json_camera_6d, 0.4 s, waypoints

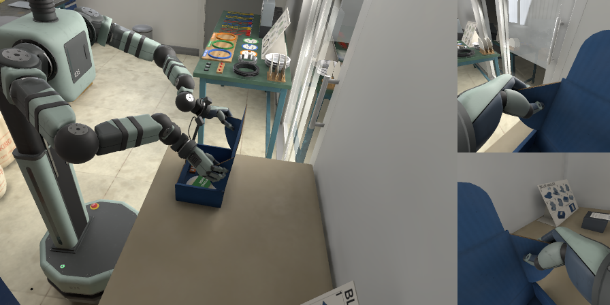R -15 57 935, 73 35 58, 28 63 -73, 0, tips 12 31 104, 18 41 105, 4 42 105, -11 43 103. L 19 -96 1131, 65 76 6, -51 49 -70, 0, tips 12 -31 104, 18 -40 105, 3 -42 105, -11 -43 103. Base. Camera 1628, 9 -78 -62
{"right": {"position": [-0.015, 0.057, 0.935], "rotation": [0.623, -0.693, -0.362, 0.278, 0.629, -0.726], "gripper": 0.000, "thumb": [0.012, 0.031, 0.104], "index": [0.018, 0.041, 0.105], "middle": [0.004, 0.042, 0.105], "ring": [-0.011, 0.043, 0.103]}, "left": {"position": [0.019, -0.096, 1.131], "rotation": [0.565, -0.420, -0.710, -0.515, 0.493, -0.701], "gripper": 0.000, "thumb": [0.012, -0.031, 0.104], "index": [0.018, -0.040, 0.105], "middle": [0.003, -0.042, 0.105], "ring": [-0.011, -0.043, 0.103]}, "base": [0.000, 0.000, 0.000]}

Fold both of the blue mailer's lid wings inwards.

{"right": {"position": [-0.015, 0.057, 0.938], "rotation": [0.636, -0.662, -0.396, 0.210, 0.642, -0.737], "gripper": 0.000, "thumb": [0.017, 0.055, 0.093], "index": [0.017, 0.028, 0.099], "middle": [0.004, 0.037, 0.102], "ring": [-0.009, 0.035, 0.099]}, "left": {"position": [0.017, -0.095, 1.130], "rotation": [0.584, -0.440, -0.682, -0.459, 0.514, -0.725], "gripper": 0.000, "thumb": [0.015, -0.055, 0.092], "index": [0.016, -0.027, 0.098], "middle": [0.004, -0.036, 0.101], "ring": [-0.009, -0.035, 0.100]}, "base": [0.000, 0.000, 0.000]}
